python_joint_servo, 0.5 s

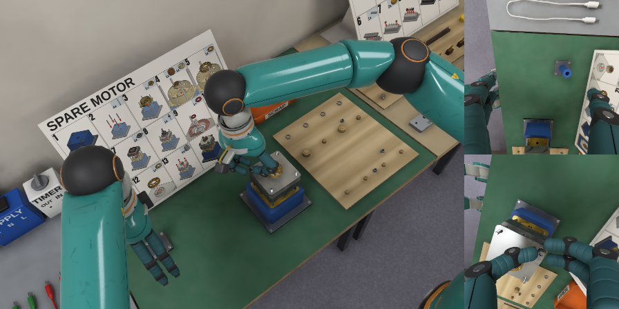R joints 133 36 -81 66 108 -100 45, 562 -19 128, -8 -6 -99, 96 25 -10, 8, tips 0 -13 129, 12 11 130, -12 13 131. L joints 132 64 -82 73 -73 101 25, 596 225 172, -1 0 -100, 97 -25 -1, 126, tips 0 76 146, 12 -74 147, -12 -74 147. Torso joints 356. Base. Camera 277 262 778, 44 -36 -82, -75 -65 -11
right.servo_j([2.318, 0.636, -1.421, 1.150, 1.892, -1.751, 0.779])
right.gripper.move(0.008)
right.move_thumb(0.000, -0.013, 0.129)
right.move_index(0.012, 0.011, 0.130)
right.move_middle(-0.012, 0.013, 0.131)
left.servo_j([2.300, 1.115, -1.427, 1.283, -1.279, 1.763, 0.440])
left.gripper.move(0.126)
left.move_thumb(0.000, 0.076, 0.146)
left.move_index(0.012, -0.074, 0.147)
left.move_middle(-0.012, -0.074, 0.147)
torso.move(0.356)
base.move(0.000, 0.000, 0.000)

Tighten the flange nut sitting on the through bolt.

right.servo_j([2.315, 0.637, -1.413, 1.149, 1.889, -1.757, 0.711])
right.gripper.move(0.007)
right.move_thumb(0.000, -0.011, 0.129)
right.move_index(0.012, 0.010, 0.131)
right.move_middle(-0.012, 0.010, 0.131)
